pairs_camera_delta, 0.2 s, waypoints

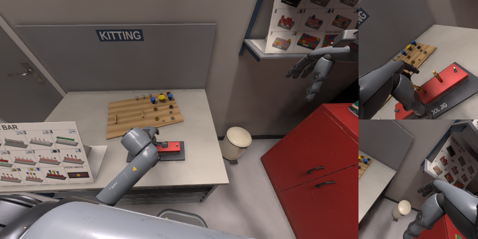R 372 -107 394, 0 64 77, 18 -75 63, 96, tips 17 -13 122, 29 106 123, 6 107 125, -18 107 121. L -122 113 628, 2 65 76, 3 76 -65, 70, tips 17 13 122, 29 -105 124, 6 -44 79, -13 -40 66. Base. Head 10 50. Camera 1499, 0 -64 -77

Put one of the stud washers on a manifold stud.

R: position x=+0 y=+0 z=+0 | L: position x=+0 y=-2 z=-3 rotation rx=+0.1 ry=+0.0 rz=+0.1 grip=+1 thumb thumb_x=+0 thumb_y=+1 thumb_z=+0 index index_x=+0 index_y=+1 index_z=+0 middle middle_x=+0 middle_y=+0 middle_z=-4 ring ring_x=+0 ring_y=+0 ring_z=+0
